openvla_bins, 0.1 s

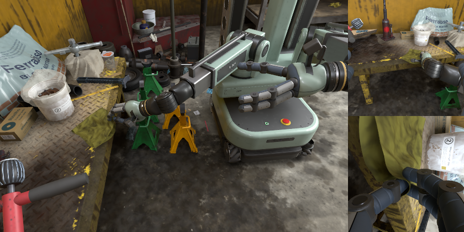R -238 6 811, -88 21 44, -44 -71 -55, 0, tips 0 -5 146, 12 4 147, -12 5 147. L 158 -74 460, -96 2 29, 20 -67 71, 126, tips 0 75 145, 12 -74 147, -12 -74 147. Camera 1024, -4 -73 -68

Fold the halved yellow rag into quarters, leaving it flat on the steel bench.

127 126 127 127 130 127 0 128 128 128 128 128 128 128 128 128 128 128 128 128 128 128 255 128 128 128 128 128 128 128 128 128
